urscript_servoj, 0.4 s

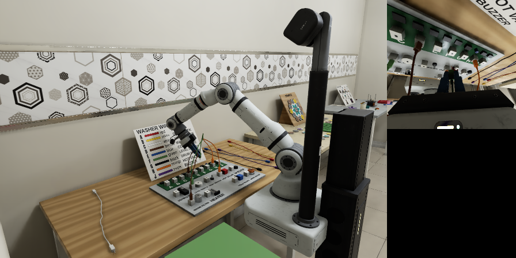R joints -13 43 80 -11 92 165, 560 71 939, -52 -31 -80, 51 -86 0, 12. Torso joints 455. Base. Camera -384 958 1415, 72 -65 -25, -68 -73 -3
servoj([-0.2238, 0.7566, 1.4012, -0.1879, 1.6105, 2.8811])
rq_move(228)
set_torso([0.455])
set_base([0.000, 0.000, 0.0000])

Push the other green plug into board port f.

servoj([-0.2123, 0.8283, 1.3961, -0.1965, 1.5904, 2.9013])
rq_move(255)
set_base([0.000, 0.000, 0.0001])
